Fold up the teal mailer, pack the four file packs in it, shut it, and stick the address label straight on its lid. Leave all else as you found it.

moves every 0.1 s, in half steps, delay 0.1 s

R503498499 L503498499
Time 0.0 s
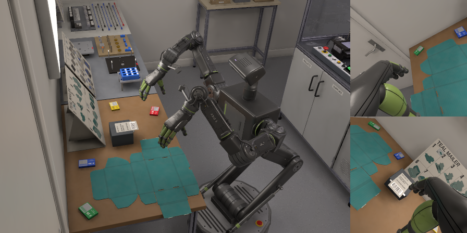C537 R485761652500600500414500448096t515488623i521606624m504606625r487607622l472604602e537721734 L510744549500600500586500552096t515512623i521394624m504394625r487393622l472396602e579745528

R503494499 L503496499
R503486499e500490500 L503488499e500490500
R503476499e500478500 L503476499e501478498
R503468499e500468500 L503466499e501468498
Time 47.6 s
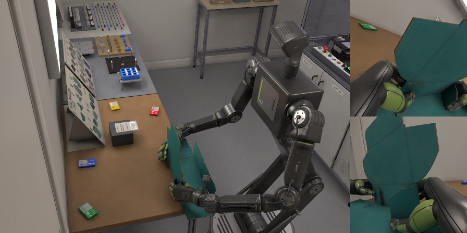C537 R511810585512542410427443464070t529511625i521597625m504595625r488592622l473593608e591790659 L519804544487537592599499514007t516460622i521438625m504438624r487438622l473438610e622771495

Rt487477498i500504500m500506500r500510500l499509496 L522504469486498500500t500501500i500501499m500501499r500502499l500499500
Rt485474497l499507497 L521504452482496502500t500501500i499500500m500500499r500501499l500498500e527472465
Rt478473494l500502499 L519500438479494499500t500510501i499494500m500492500r500489499l500490500
Rt475471492m500501500l500501500 L523492427477492495500t499517502i499488500m500486500r501488500l500488500
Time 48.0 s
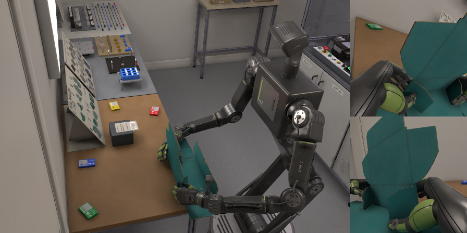C537 R511810585512542410426443464077t531508626i521600625m504600625r488600622l472600605e591790659 L523805536486547587599500517014t516463622i521434625m504435624r487437622l473436610e627765487

Rt472469491 L526490426477490495500t499516502i500489500m500490501r501489500l500489500
Rt470468489 L516492453486492496500t499511501i500495500r501494500l500493499
Rt468467488 L504496486
Rt467466486i501501500 Lt500503500
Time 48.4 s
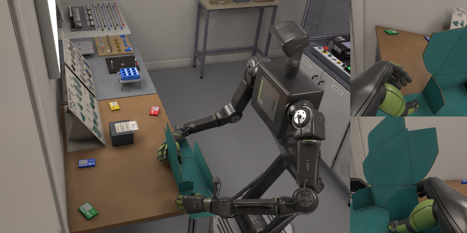C537 R511809585512541409425444465079t530506626i520600626m504600625r488601622l472600605e590790659 L528804524482558579597499523042t515480624i521423625m504424625r488424622l473422609e632757481

Rt467465485
Rt465464484
Rt461463481i501502499
R512530500507498507500t464461480 L496502502
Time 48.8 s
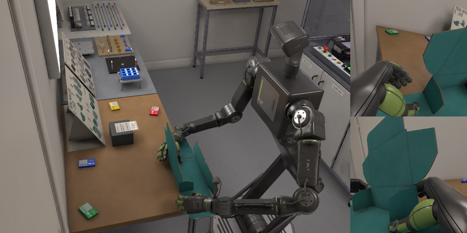C537 R511809585513540409424445465079t528505627i520599626m504600625r488601622l472600605e590790659 L528804524482558579597499523044t515482624i521424625m504424625r488423622l473421609e632757481

Rt462461480i502502499 L493504503
Rt461462480i502503499 L495502504
R513532501t460462480
Rt461463480
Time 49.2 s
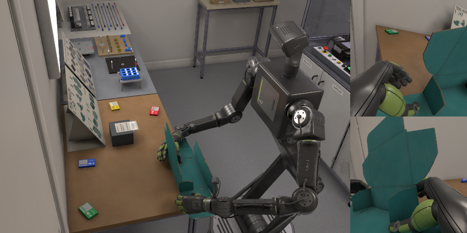C537 R511809584512540409424445466081t527504626i521600625m504600625r488601622l472600605e591790659 L527804524482558579597499522044t515482624i521424625m504424625r488423622l473421609e631758481

hold
R512534503511498509500t461465481i502501500m500499500r500499500l499500500
R513534506515502507500t466469486i502500500m500501500r500498500l500499500e512502515
R515534507517506506500t482490498i500495501m500498500r500494500l500496502e519502522
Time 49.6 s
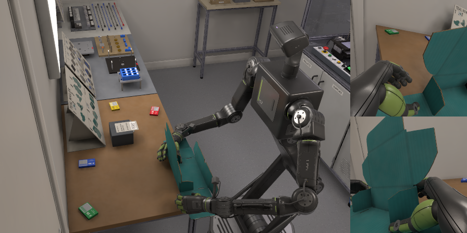C537 R511809585512541410423446465080t527505626i521601625m504600625r488600622l472598606e591790661 L527805524482558579597499523044t515482624i521424625m504424625r488423622l473421609e631758481

R516534508517508506500t487494499r500499500l500501500
R516532505516508505500t487496499i499494501r500499500l500501499
R513524501514508504500m500498500r500497500l500499500
R512518500512506503500t483491500i500495501m500497500r500495500l500498501
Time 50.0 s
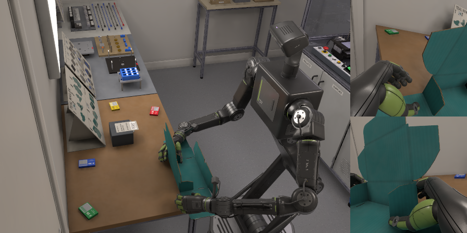C537 R512812586507549413420450466068t532514626i520596626m504598625r488597622l473594607e595790665 L527804524482558579597499522044t515482624i521424625m504424625r488423622l473421609e631758481

R510518499508504505500t483492500i501494500m500496500r500494500l499498501
Rt484493500i501494500m500496500r500495500l499499500
R507516500504500505500i501495500
R506516499t484494500i500494500m500496500r500496500l500497501
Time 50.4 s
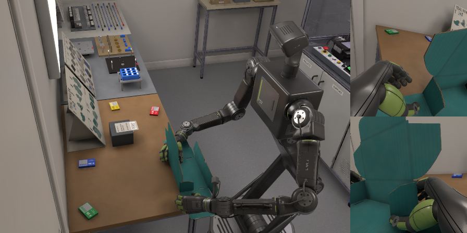C537 R513812586505551414420451466061t532516625i521592625m504594625r488590622l473591608e596790666 L527804524482558579597499522044t515482624i521424625m504424625r488423622l473421609e631758481

Rt484494500i500494500m500495500r500495500l500496501
Rt483491500i500496500m500497500
Rt483490500i500498500 Le505516510
Rt483489500i501500500m500501500 Le510532521
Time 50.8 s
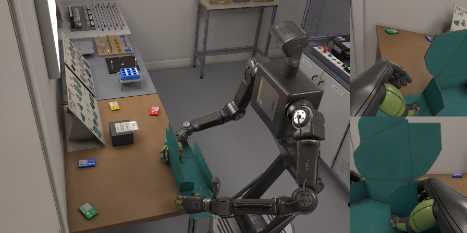C537 R513812586505551414420451466058t532516624i520589625m504590625r488585622l473587609e596790666 L527804524482558579597499522044t515482624i521424625m504424625r488423622l473421609e632759482

Le511538526
Rt483489501 Le510536528
Rt483488501 L499498502e508538532
Le506538535
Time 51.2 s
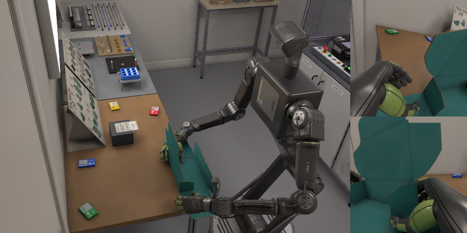C537 R513812586505551414420451467059t532516624i521590625m504591625r488585622l473587609e596790666 L527804524482558579597499522044t515482624i521424625m504424625r488423622l473421609e634767488

Le504538538
Le503532533
Rt483488500
hold
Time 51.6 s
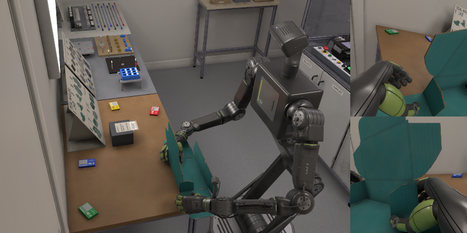C537 R513812586505551414420451467059t532516624i521590625m504591625r488585622l473587609e596790666 L527805524482558579597499523044t515482624i521424625m504424625r488423622l473421609e634774494

L500498500
hold
hold
R504520500 L539490494494500498500t500499500i500501500m500501500r500502500l500501500
R504524500 L580482487489498498500m499500500r500503500l500502500
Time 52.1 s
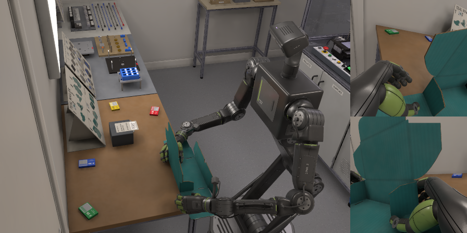C537 R513812586505550414419451467060t533515624i521590625m504591625r488585622l473587609e596790666 L530804523483560578597499523043t515482624i521424625m504424625r488423622l473421609e638772493

L592480486489498498500t501493500i500503500m500501500
L588480490489500498500t500498500m500503500r500502500l500503500
L587486499489500498500t500492499i500505500
R506520499 L589494510490500501500t500501500i500502500m500503500r500502500
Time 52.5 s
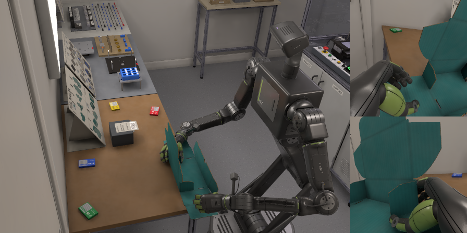C537 R513812586505551414420451466059t533516623i521590625m504591625r488585622l473587609e596790666 L550800521482567572597499524036t515478624i521427625m504427625r488426622l473424609e658763485

L587504523492500505500t500496500i500502500m500501500
L584512533494500506500t500502500l500501500e577466509
L579516537496502507500t500501500m500501500
L567518541496502507500
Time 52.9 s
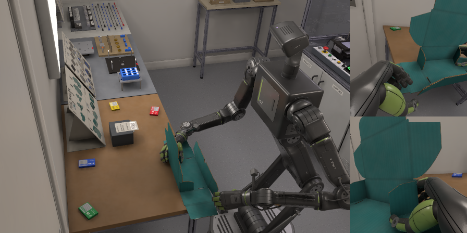C537 R513812586505551414420451466059t533516623i521590625m504591625r488585622l473587609e596790666 L569802527479570569597505524033t515477624i521429625m504428625r488427622l473425609e675754486

L529514559
L485508571e500572555
L449498546500500496500e466578545
L432490513501500491500
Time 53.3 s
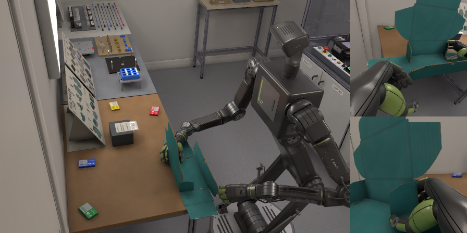C537 R513812586505551414420451466059t533517623i521590625m504591625r488585622l473587609e596790666 L569804538479570568597506524033t515477624i521429625m504429625r488428622l473425609e676765495

L430488502501500491500
L434494507503500492500r500502500l500502500
L443498518502500494500t500496500i500502500m500501500
L458498532500500496500t501489498i500505499m500503499r500505500l500505500
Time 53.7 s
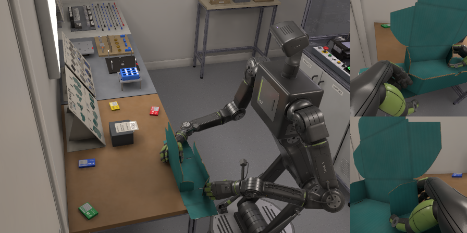C537 R513812586505551414420451466059t533517623i521590625m504591625r488585622l473587609e596790666 L555803540483570569597500524032t515477624i520432625m504429625r488429622l473427609e661773497

L474498540t502476493i500511497m500507498
L488498545t503473490i500513496m500509497r500506500l500506500
L497500541t503471487i500515495m500510498r500505500l500505500
L501500539t504482493i500511497m500506499
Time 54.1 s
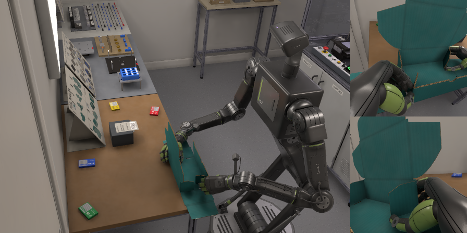C537 R513812587505551414420451466059t533517623i521590625m504591625r488585622l473587609e596790666 L552803547484571569597499524001t511456618i520441623m504438622r488435622l473433609e657778502

L503504535t506491498r500504500l500504500
L507506530t507491497i500511497m500502500r500505500l500505500
Lt507489496m500503500
L499506516t507487496i500512497m500503500r500504500l500504500
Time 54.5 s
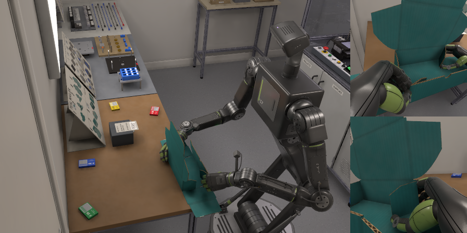C537 R513812587505551414420451466058t531518623i521590625m504591625r488585622l473587609e595790666 L554803551483571568597499525000t510454618i520442623m504442622r488440622l473438609e658779505

Lt507486495i500513496m500503500
Lt508484493i500514495m500504499r500502500l500502500
Lt508482492i500515494m500505499r500503500l500503500
Lt508480491i500516494m500505498
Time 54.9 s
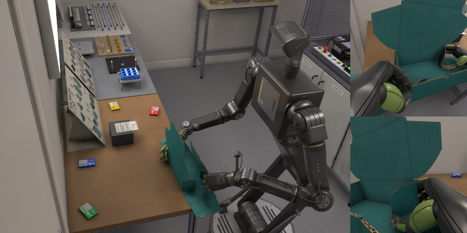C537 R513812587505551414420451466058t531518623i521590625m504591625r488585622l473587609e595790666 L554803551483571568597499525000t510454619i520443624m504444623r488443622l473441609e658779504

Lt508482492i500515494
L496506514t506487495i499511496m500503499
L491502506t502497499i499503499m500501500
L487500494t500501500i499499500m501500500r500499500l500499500
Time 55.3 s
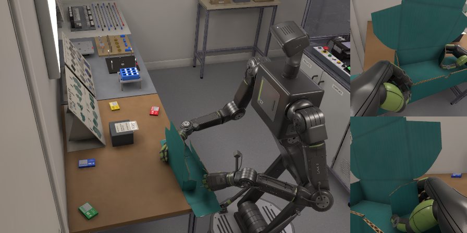C537 R513812587505551414420451466057t531518623i521590625m504591625r488585622l473587609e595790666 L553803550483571569597499525000t510453619i521443624m503444624r488445622l473443609e658779504

L495498478498502506500t500503500i500497500m500498500r500496500l500496500
L506498461498500511500t501500500i500500499m500500499r500499500l500499500
L519498438499500509500t501506501i500495500m500495500r500492500l500492500
L529494421t502512504i500492501m500492501r500491500l500491500
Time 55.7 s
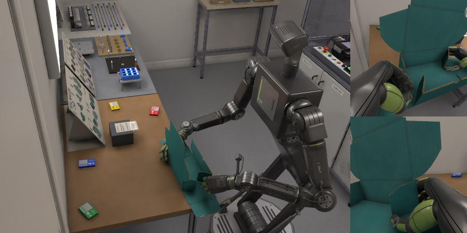C537 R512812587505551414420451466058t531518623i521590625m504591625r488585622l473587609e596790666 L554802542480571568597504524000t511456619i521442624m504443623r488442622l473440609e661774498

L538492415500500504500t503524505i500483502m500483502r500482500l498482501
L542492424498498503500t503514504i500494501m500492502r500493500l499493500
L529492447484496502500t502517502i500488500m500487501r500489500l500488500
L512492470471492500500t502505500i500498500m500497500r500498500l501499499
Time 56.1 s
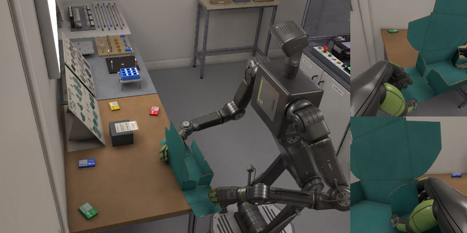C537 R513812587505551414420451466058t531518623i521590625m504591625r488585622l473587609e595790666 L562801526477573564596508525032t514476624i521429625m504429625r488428622l472426609e670759488

L501494479467490500500t501511500i500491500m500491500r500491500l501492500
L499496483464488501500t501504500i500498500m500498500r500497499l500498500
L499496483464488501500t500508500i500493500m500493500r500492499l500494500
L499496480464488501500t500504500i500496500m500496500r500496500l500496500
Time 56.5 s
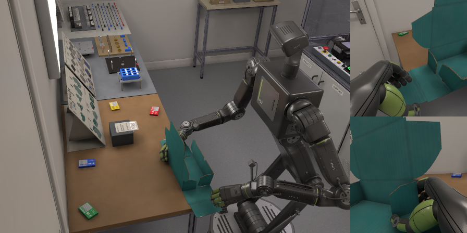C537 R513812587505551414420451466058t531518623i521590625m504591625r488585622l473587609e595790666 L563800521472587540594516530048t515485624i521422625m504422625r488421621l473419609e673765494

L500498478464488501500t500507500i500493500m500493500r500494500l500495500
L500498481464488501500i500496500l500495500
L502498482464488501500t500505500i500495500m500495500r500495500l500496500
L499498483465488499500t500505500i500496500m500496500r500495500l500496499
